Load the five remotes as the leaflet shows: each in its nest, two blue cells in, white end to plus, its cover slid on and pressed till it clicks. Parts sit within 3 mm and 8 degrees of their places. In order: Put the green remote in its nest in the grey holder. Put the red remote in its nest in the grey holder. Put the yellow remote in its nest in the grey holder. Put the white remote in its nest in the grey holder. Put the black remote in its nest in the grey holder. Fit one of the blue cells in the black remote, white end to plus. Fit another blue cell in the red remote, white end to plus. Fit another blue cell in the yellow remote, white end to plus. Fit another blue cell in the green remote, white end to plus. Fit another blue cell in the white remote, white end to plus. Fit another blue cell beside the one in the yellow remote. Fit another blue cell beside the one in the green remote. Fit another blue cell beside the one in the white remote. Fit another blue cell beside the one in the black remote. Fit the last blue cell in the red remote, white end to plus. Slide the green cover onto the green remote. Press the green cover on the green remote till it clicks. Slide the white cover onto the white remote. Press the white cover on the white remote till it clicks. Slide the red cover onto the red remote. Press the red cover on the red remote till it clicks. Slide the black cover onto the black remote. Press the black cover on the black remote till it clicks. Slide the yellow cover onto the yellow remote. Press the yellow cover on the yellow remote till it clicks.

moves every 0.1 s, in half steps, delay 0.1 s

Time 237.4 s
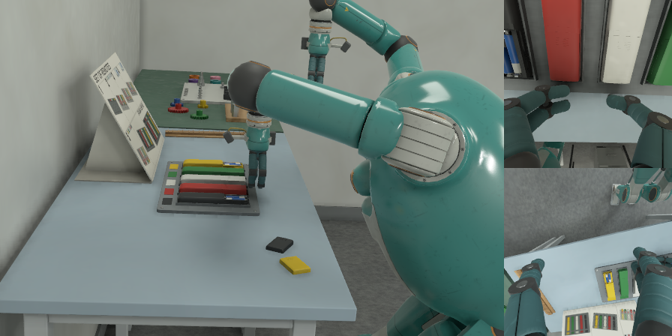C517 R545581692500600500488500401126t500425646i512574647m488574647e606557719 L507630636500600505495495600047t500533630i512469631m488469631e500558559

L449494497517500500500
L453500497517500500500
L467506499512500501500e490506479
L481510499
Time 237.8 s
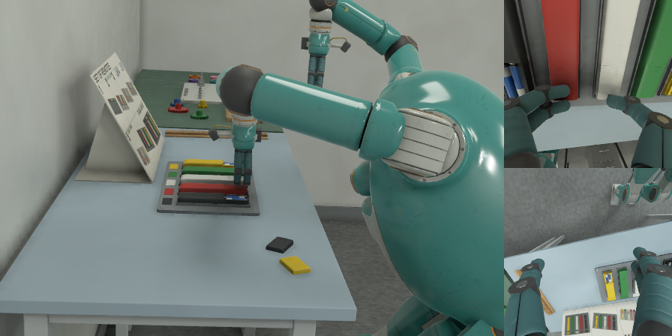C517 R545581692500600500488500401126t500425646i512574647m488574647e606557719 L497629635499599517495483598047t500533630i512469631m488469631e497560551

L491510499
L497512501
L498516499
L498518499
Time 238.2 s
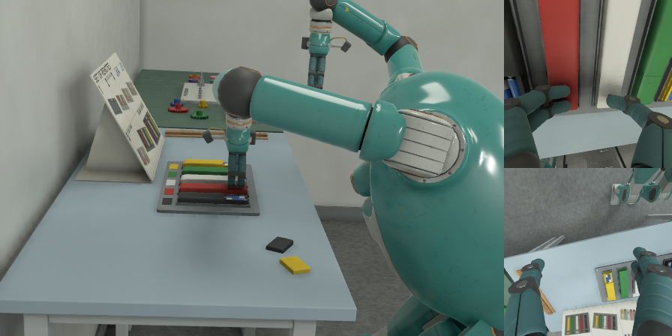C517 R545581692500600500488500401126t500425646i512574647m488574647e606557719 L495630635499598517495483598047t500533630i512469630m488469630e497561551

hold
L499516502i500498502m500498502
Li500498503m500497503
hold
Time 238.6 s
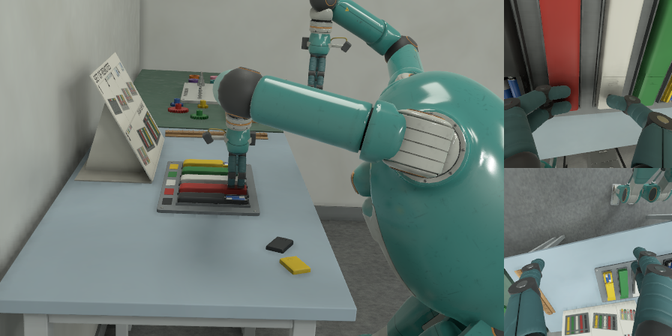C517 R545581692500600500488500401126t500425646i512574647m488574647e606557719 L495631635499599517495483598046t500533630i512470629m488470629e497561552

L499512502i500497503m500497503
L499496502m500496504
L499472497i500497503m500496503
L500438476500500500500m500497502
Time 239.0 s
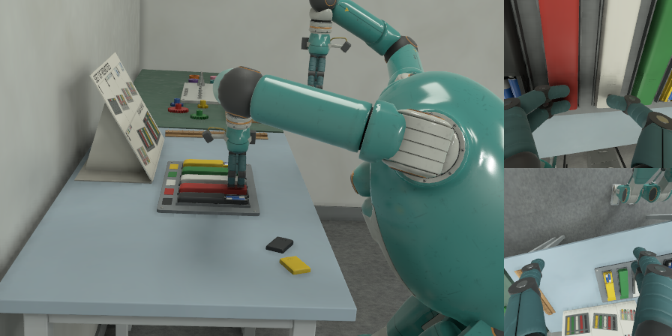C517 R545581693500600500488500401126t500425646i512574647m488574647e606557719 L495628635499599517495483598049t500533630i512467632m488467632e497559551

L502416448i500501500m500501499
L501430413497500501500i500502499
L499454391496500499500
L498468378i500501499m500501499e496470386
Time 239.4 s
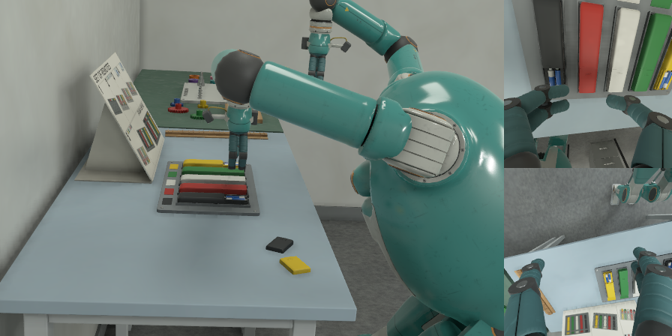C517 R545581692500600500488500401126t500425646i512574647m488574647e606557719 L495614618498599515495485599048t500533630i512468631m488468631e495550534

L501474377494502498500e504472387
L501476377
L500478379494500498500
L500476379494500498500
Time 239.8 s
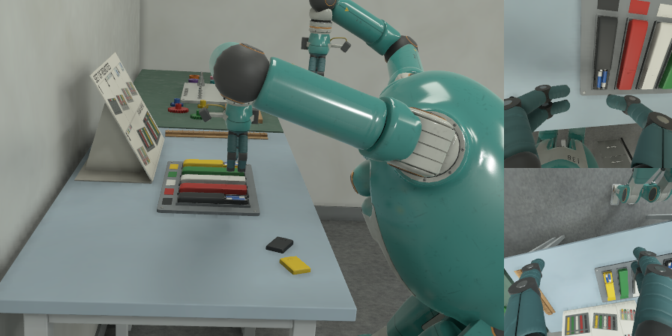C517 R545581692500600500488500401126t500425646i512574647m488574647e606557719 L495608591499599513495487599048t500533630i512469631m488468631e498546509

L499474376492500497500
L499472376492500497500e546488393
L498474378493500500500e554490399
L498472378493500500500e562496402
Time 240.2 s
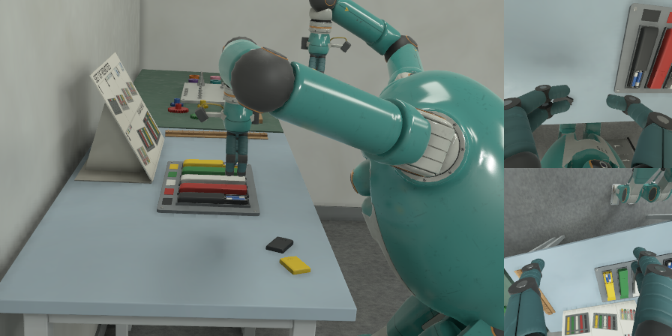C517 R545581692500600500488500401126t500425646i512574647m488574647e606557719 L495602565499600509495491599048t500533630i512469631m488468631e507544486

L499470376494500498500e569502406
L498470375494500498500e575504411
L499476376494500498500e578508420
L499476376494500498500e580514429
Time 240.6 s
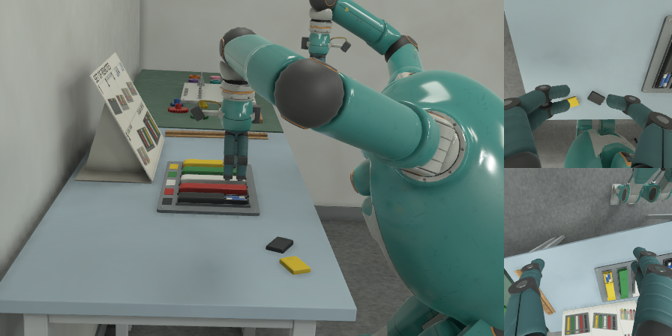C517 R545581692500600500488500401126t500425646i512574647m488574647e606557719 L495597541499600505495495600048t500533630i512469631m488468631e519544470

L501474377493500500500e580514439
L501474382e578514449
L499474388496500499500e571512459
L497480401496500499500
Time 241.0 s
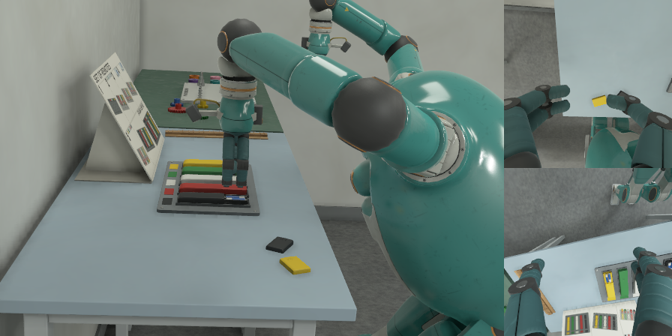C517 R545581692500600500488500401126t500425646i512574647m488574647e606557719 L495591511500600502495498600048t500533630i512469631m488468631e541548454

L497486418496500499500
L499490444
L502492465
L502496482
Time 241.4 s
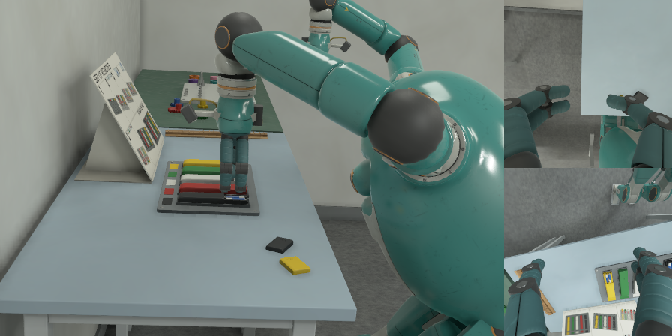C517 R545581692500600500488500401126t500425646i512574647m488574647e606557719 L495588498500600501495499600048t500533630i512469631m488468631e549550450

hold
hold
hold
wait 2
R499502502499500502500
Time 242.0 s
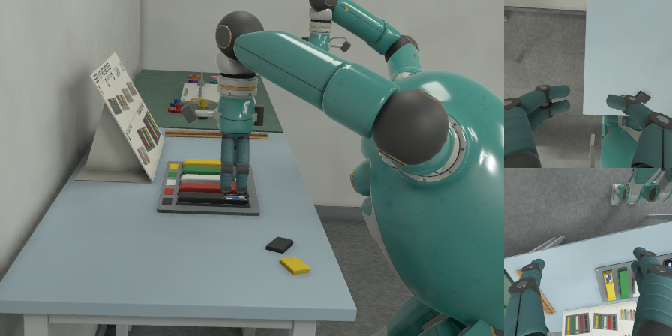C517 R545581692500600500488500401126t500425646i512574647m488574647e606557719 L495588497500600500495500600048t500533630i512469631m488468631e550550450

R499502504499502502500
R499502504498502503500e503512502
R498504506498504503500e505516503
R499506509497504505500e506516502
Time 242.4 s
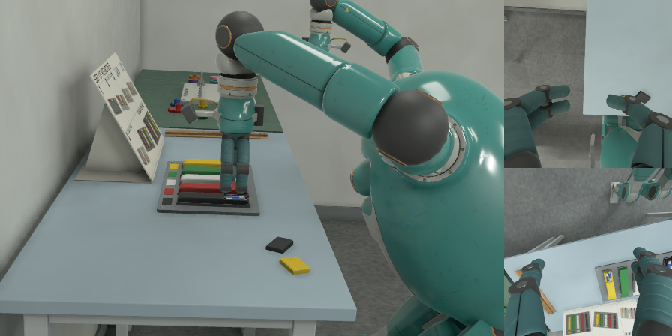C517 R545581693498600499486498401126t500425646i512574647m488574647e607559720 L495588497500600500495500600048t500533630i512469631m488468631e550550450

R499506509495504504500e508518503
R497508508494504505500e508520503
R496510509494504508500e506522502
R495510511494504508500e508526503
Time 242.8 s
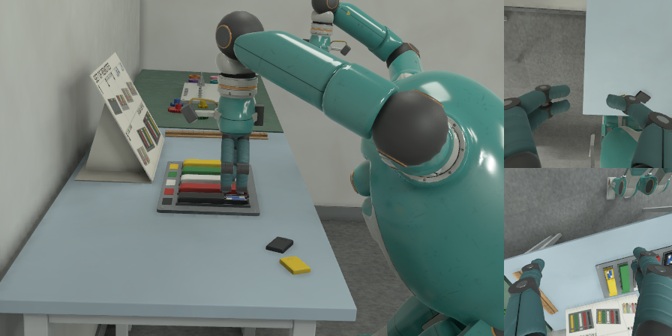C517 R544583695493600495483494402126t500425646i512574647m488574647e609563720 L495588497500600500495500600048t500533630i512469631m488468631e550550450

R492512512493504507500e505528503
R490516510490504508500e505534503
R489518509490504508500e502538504
R487520508489504509500e501540503
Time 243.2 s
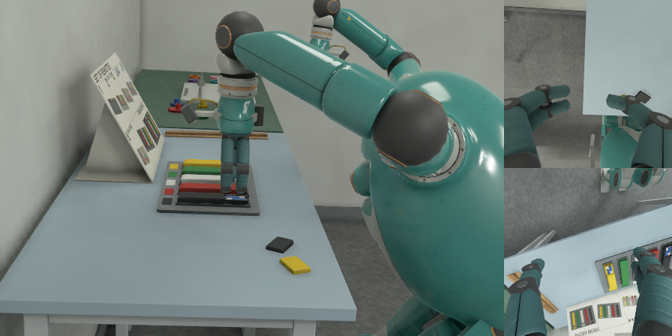C517 R542586697487599488481486403126t500425646i512574647m488574647e609570721 L495588497500600500495500600048t500533630i512469631m488468631e550550450

R484520506488504511500e498548503
R481522504486502510500e492548504
R476526500486502510500e487552501
R472528495486500510500e483552500
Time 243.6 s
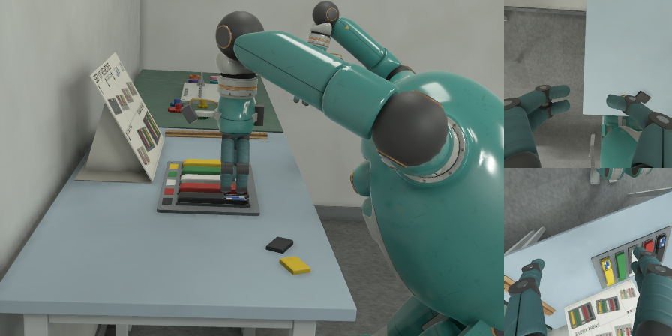C517 R537591698480596479480475405126t500425646i512574647m488574647e608581721 L495588497500600500495500600048t500533630i512469631m488468631e550550450

R468528490485498512500e477554499
R461528486483496510500e472556498
R457528481483496510500e462558496
R452524475483494510500e451558493
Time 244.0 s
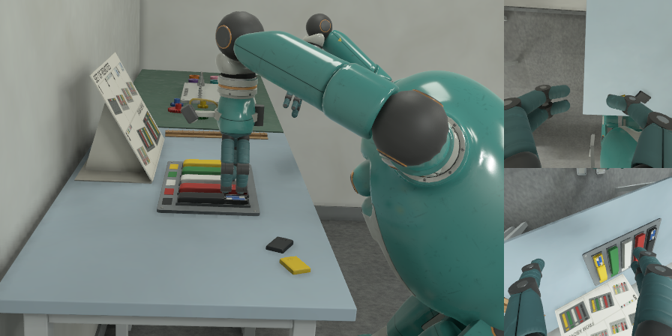C517 R530597695474591468484464408126t500425646i512574647m488574647e604590721 L495588497500600500495500600048t500533630i512469631m488468631e550550450

R446524466483490510500e448558491
R443522459485488512500e443552488
R439518451485486512500e435550485
R438512441485484512500e426544481
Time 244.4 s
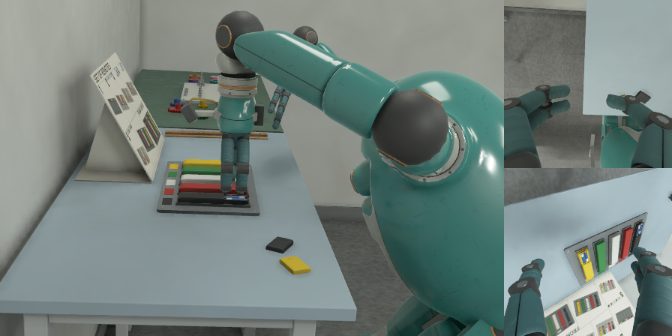C517 R517602685470583454497451413126t500425646i512574647m488574647e589604718 L495588497500600500495500600048t500533630i512469631m488468631e550550450

R435508432485482512500e424542477 L498500499
R435504422486480510500e417536473
R439502412486478507500e410530468
R441498402487476505500e408524461
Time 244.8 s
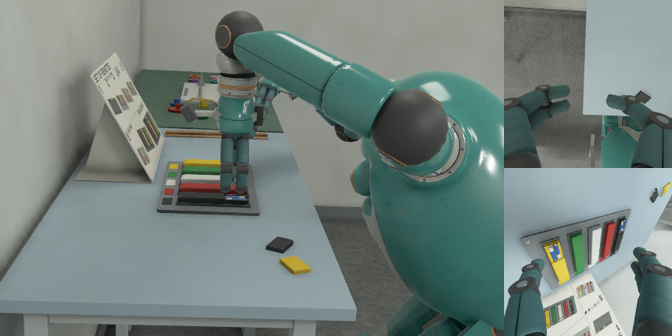C517 R503603668473576441513442420126t500425646i512574647m488574647e570612713 L495588497500600500495500600048t500533630i512469631m488468631e549550450

R448494392488474504500e405518455
R456490383489472502500e404510449
R465488374493468500500e402504445
R473484368496466499500e402492438
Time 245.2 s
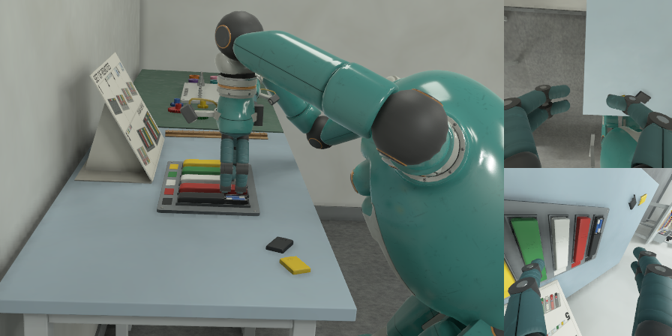C517 R493601643487571431530436429126t500425646i512574647m488574647e549614702 L495588497500600500495500600048t500533630i512469631m488468631e549550450

R483482365498466499500e407484434
R496480364502466501500
R506480366506466502500
R514480372509468501500
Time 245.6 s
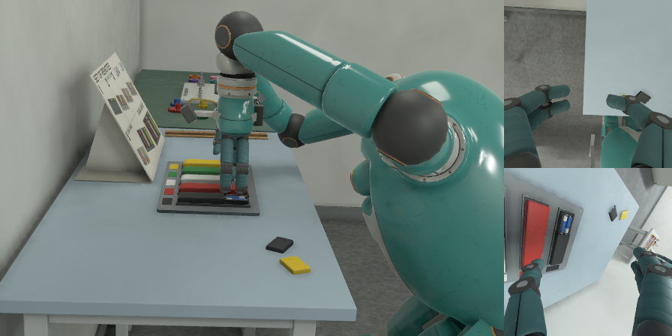C517 R492597613505572431548438438126t500425646i512574647m488574647e529608686 L495588497500600500495500600048t500533630i512469631m488468631e550550450

R522482379512468503500e431454427
R532486386515470506500e437446428
R536490394517472507500e446444427
R540494402520472506500e452442424
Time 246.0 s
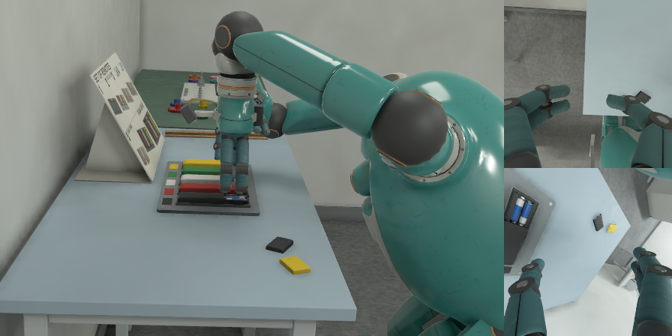C517 R499594588518580443563446444126t500425646i512574647m488574647e515597670 L495588497500600500495500600048t500533630i512469631m488468631e549550450

R542496413522474510500e460438427
R542502424522478510500e470440431
R541506433522480510500e477440434
R539510442523482513500e483442435
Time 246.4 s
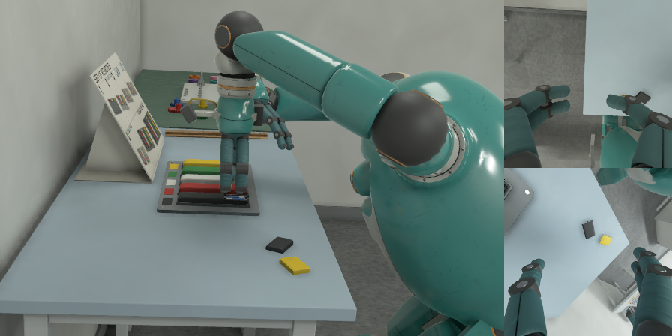C517 R507594573520589459575459448126t500425646i512574647m488574647e508587658 L495588497500600500495500600048t500533630i512469631m488468631e549550450

R537512450521484515500e488444439
R532512456521486515500e492446444
R528514466521488512500e497450452
R524514472518490512500e500456454
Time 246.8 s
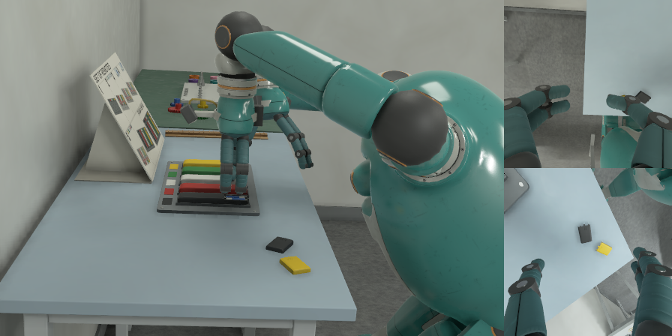C517 R515598562514597480585478452126t500425646i512574647m488574647e506572642 L495588497500600500495500600048t500533630i512469631m488468631e549550450

R520514477518492512500e503460461
R518514481517492511500e504464462
R513510485514494512500e505468467
R510510490512496511500e505478472
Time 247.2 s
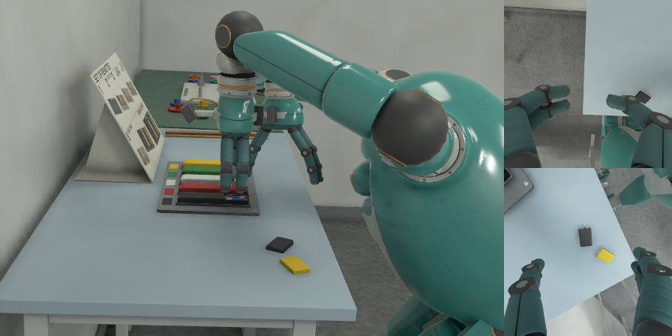C517 R518601558506600493589492455126t500425646i512574647m488574647e506564633 L495588497500600500495500600048t500533630i512469631m488468631e550550450

R507508493510496507500e505480479
R506508495508496506500e504484483
R505506496505498506500e505482486
hold
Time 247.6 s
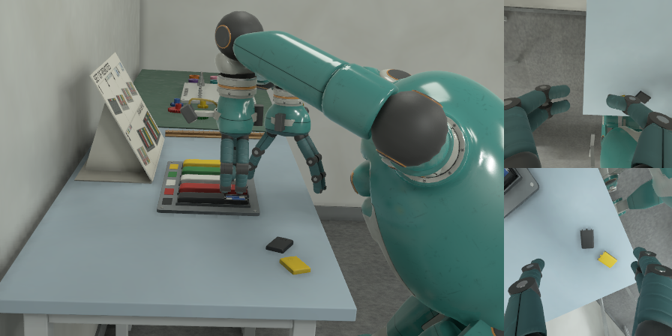C517 R520602557501600499590499457126t500425646i512574647m488574647e507561630 L495588497500600500495500600048t500533630i512469631m488468631e549550450

R501500498502500501500
R500502500
hold
hold
hold
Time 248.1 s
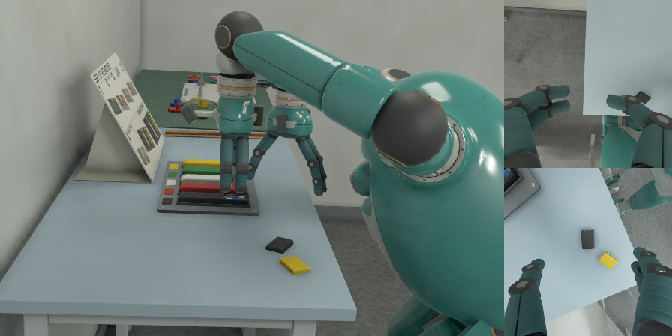C517 R520603557500600500590500457126t500425646i512574647m488574647e508559629 L495588497500600500495500600048t500533630i512469631m488468631e550550450

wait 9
R500520500t500508500i500492500m500492500e501494503
R499544497t500512500i500488500m500488500e499500509
R499572497t500511500i500489500m500489500e496524507
R500594500500498500500t500508499i500490499m500490499e493546503
